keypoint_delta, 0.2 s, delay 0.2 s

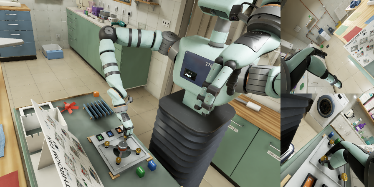R 19 609 642, 0 100 0, 54 0 -84, 5, tips 11 28 104, 13 53 105, 5 37 53. L 152 144 262, 0 100 0, 76 0 65, 81, tips 13 10 103, 18 -89 104, 3 -90 105. Base. Camera 1512, 7 51 86, 99 -14 0

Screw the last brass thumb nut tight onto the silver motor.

R499499499505501499490501503t508539476i509460474m500500500 L499500500501500500501500500 B500500500
